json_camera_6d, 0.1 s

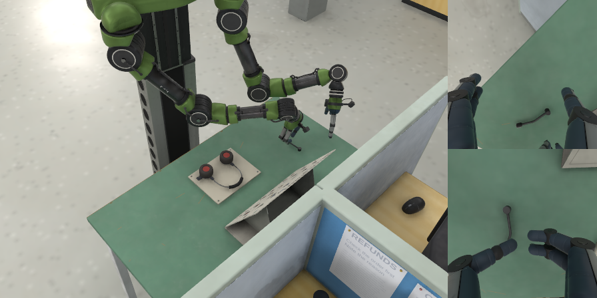R 293 -45 1923, -1 67 74, -69 53 -49, 15, tips 0 -16 128, 12 16 130, -12 16 130. L 475 -116 1952, 0 67 74, -11 73 -67, 126, tips 0 75 145, 12 -74 146, -12 -74 147. Base. Camera 2307, 0 -67 -74
{"right": {"position": [0.293, -0.045, 1.923], "rotation": [0.721, 0.516, -0.462, -0.693, 0.528, -0.491], "gripper": 0.015, "thumb": [0.000, -0.016, 0.128], "index": [0.012, 0.016, 0.130], "middle": [-0.012, 0.016, 0.130]}, "left": {"position": [0.475, -0.116, 1.952], "rotation": [0.994, 0.081, -0.069, -0.106, 0.734, -0.670], "gripper": 0.126, "thumb": [0.000, 0.075, 0.145], "index": [0.012, -0.074, 0.146], "middle": [-0.012, -0.074, 0.147]}, "base": [0.000, 0.000, 0.000]}

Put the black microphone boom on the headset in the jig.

{"right": {"position": [0.315, -0.035, 1.960], "rotation": [0.709, 0.520, -0.477, -0.705, 0.524, -0.478], "gripper": 0.017, "thumb": [0.000, -0.018, 0.129], "index": [0.012, 0.017, 0.131], "middle": [-0.012, 0.017, 0.131]}, "left": {"position": [0.475, -0.116, 1.952], "rotation": [0.994, 0.079, -0.072, -0.107, 0.736, -0.669], "gripper": 0.126, "thumb": [0.000, 0.075, 0.145], "index": [0.012, -0.074, 0.146], "middle": [-0.012, -0.074, 0.147]}, "base": [0.000, 0.000, 0.000]}
